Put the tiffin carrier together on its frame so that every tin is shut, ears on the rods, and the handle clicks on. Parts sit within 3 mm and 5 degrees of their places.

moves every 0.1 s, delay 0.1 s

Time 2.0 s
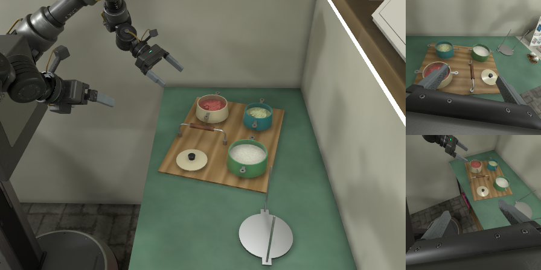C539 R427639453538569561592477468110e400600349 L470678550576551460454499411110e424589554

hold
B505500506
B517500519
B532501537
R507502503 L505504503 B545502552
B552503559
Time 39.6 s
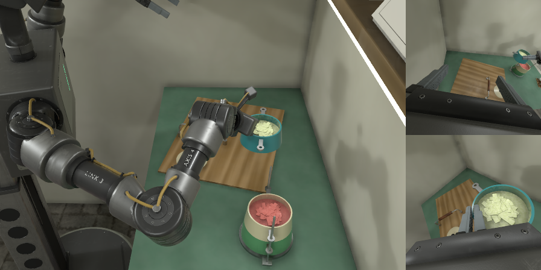C539 R529670474540555573583513446006e477653374 L470630586584551481478499402110e399557555

R501494445499497500500
R501493446500497500500
R502493445500498500500
R502494446500498500500
R502501452500498500500
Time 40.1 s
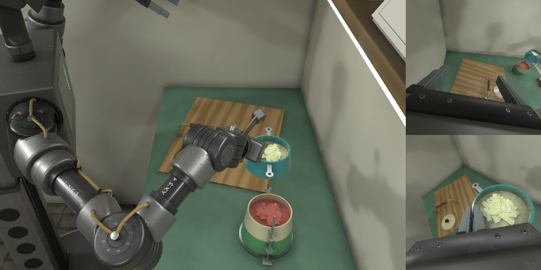C539 R529667446536556575585513449006e462650357 L470630586584551481478499402110e399557555

R503508462500498500500
R504514481
R504516497
R503512504
hold
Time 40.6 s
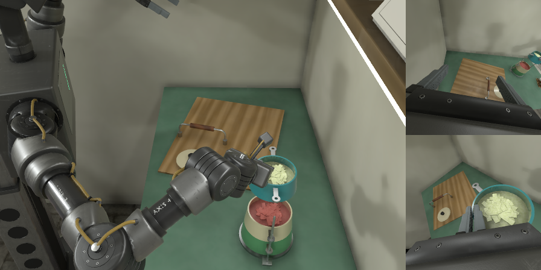C539 R531673434534556576586514451006e455651351 L470630586584551481478499402110e399557555

hold
hold
hold
R500511499500499499500
R500522499
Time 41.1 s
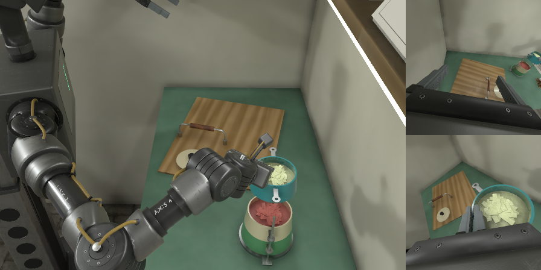C539 R531673434534556576586513451006e456651351 L470630586584551481478499402110e399557555

R500529499
R500528499
R500522499
R500515499
R500512500
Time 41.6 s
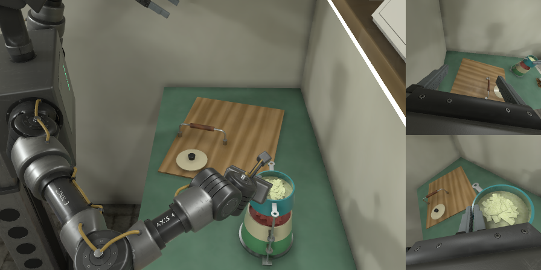C539 R531686433534555576587513452006e454656350 L470630586584551481478499402110e399557555

R499513500
R499517500
R500520500
R500517500
R500511500
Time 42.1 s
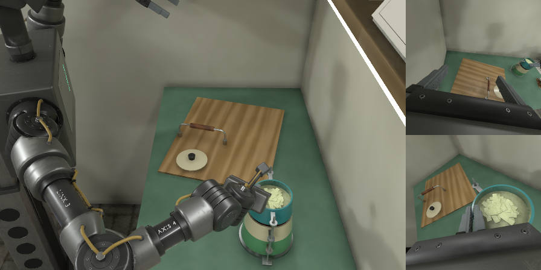C539 R531695433534556576587513452006e453658350 L470630586584551481478499402110e399557555

R500505500
hold
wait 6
R499499501500500500514
R499499501500500500513
hold
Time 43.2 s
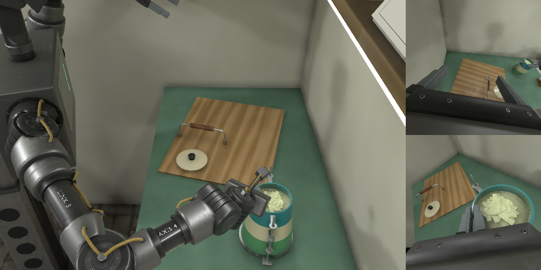C539 R531697434534556576587513452006e453660350 L470630586584551481478499402110e399557555

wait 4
R500500500
hold
hold
R500488500
R499475501
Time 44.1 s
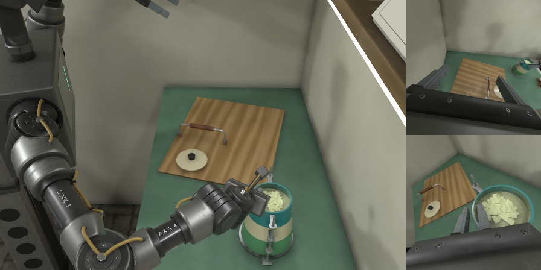C539 R531697434534556576587513452019e453660350 L470630586584551481478499402110e399557555

R494466507499499500500
R487467516499498500500
R478483528499497499500
R471503538498497498500e504501503
R466515542498496498500
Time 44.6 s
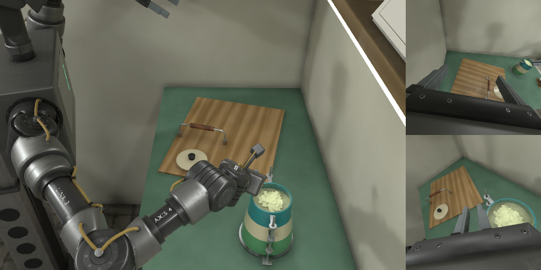C539 R526684440533556576588512453019e454656350 L470630586584551481478499402110e399557555

R465516543498496498500
R465516543498496498500
R464516544498496499527
R465516544498495499500
R465516543498495498500
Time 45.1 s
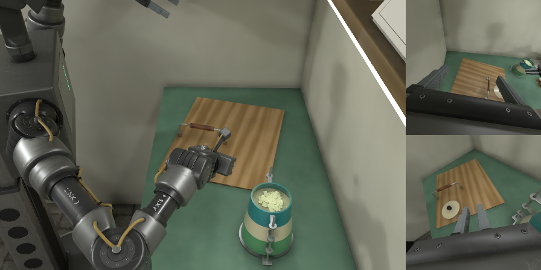C539 R509692462530558576591507459019e460661356 L470630586584551481478499402110e398557555

R465516543498496498500
R466516543497496498500
R469518542497496498500
R473520541498497499500e522517539
R480524539499497499500e516521538
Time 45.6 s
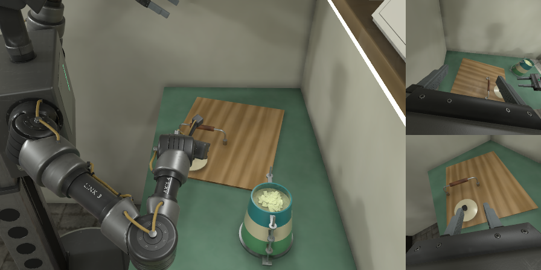C539 R491701485526561575594502466046e472670372 L470630586584551481478499402110e398557555

R487526536e511523536
R494528531499499499500e506526531
R499527527
R502523521
R503518515
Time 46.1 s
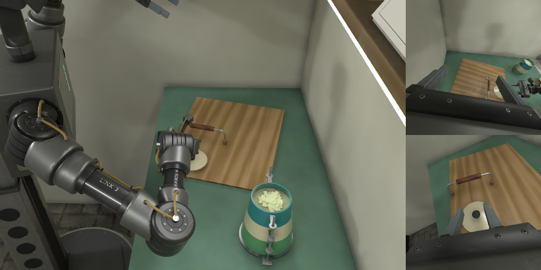C539 R486714503525562575595500469046e477682389 L470630586584551481478499402110e398557555

R502510507
R501504502
hold
hold
hold
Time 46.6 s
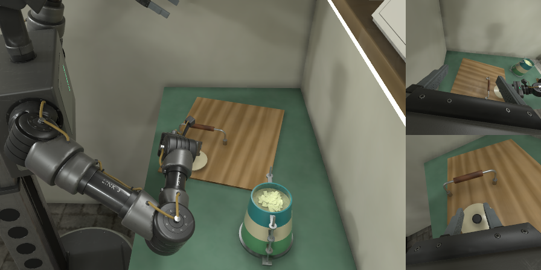C539 R486719507525562575595500469046e476686393 L470630586584551481478499402110e398557555

R500506500500499500500
R500514500
R500519500
R500519500
R500517500
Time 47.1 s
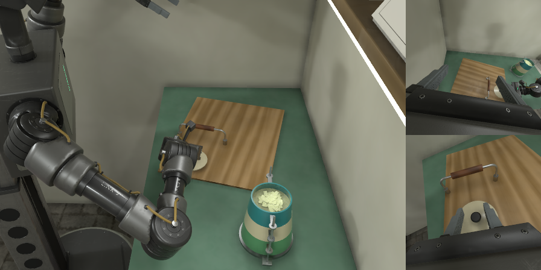C539 R487725507524562575595500469046e474690392 L470630586584551481478499402110e398557555

R500513500
R500508500
R500503500
hold
R500499500500500500460
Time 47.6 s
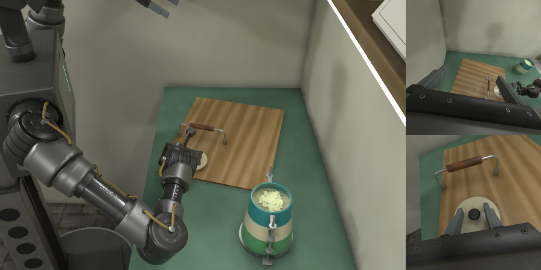C539 R487730507524562575595500469046e471694391 L470630586584551481478499402110e398557555

R500499500500500500460
R500500500500500500460
R500500500500500500462
hold
hold
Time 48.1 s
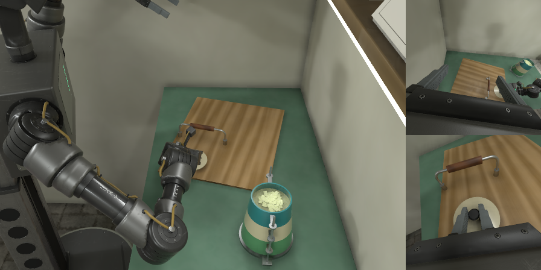C539 R487730507524562575595500469025e471694391 L470630586584551481478499402110e398557555

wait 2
R500491500
R500481500
R500472500
R499470501500501500500
R500475501
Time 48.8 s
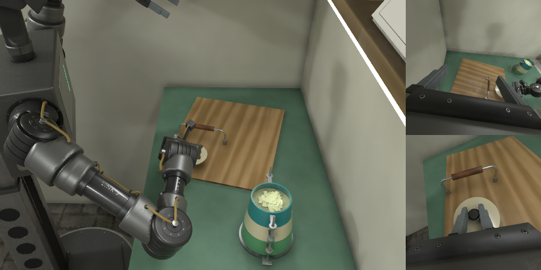C539 R487721507524562575595500469025e474689392 L470630586584551481478499402110e398557555

R500481500
R500490500
R500496500
hold
hold
R507494491500504500500
